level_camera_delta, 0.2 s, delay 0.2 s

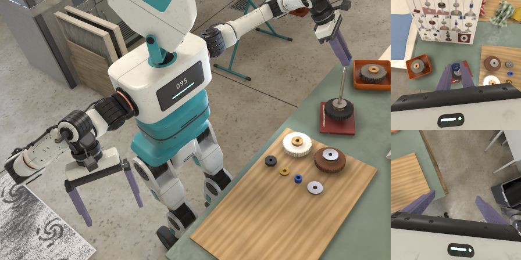R -345 827 520, 11 94 -32, -95 0 -32, 128. L 395 862 1073, 44 87 -22, -45 0 -89, 24. Camera 1166, -11 72 68, 99 15 0

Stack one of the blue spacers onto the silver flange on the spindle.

R500500500 L501508500500500500494
